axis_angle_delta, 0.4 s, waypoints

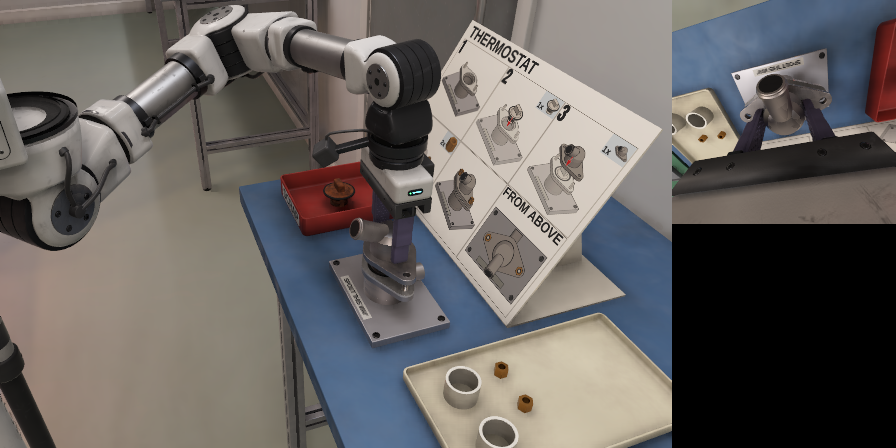R 613 -196 99, 0 0 -100, 21 98 0, 52. Camera 231 -688 568, 42 69 -58, 86 -52 0

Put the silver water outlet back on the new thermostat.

position: 0.0 0.0 -0.2; rotation: -0.77 -0.38 -0.51 0.1; gripper: 4.2
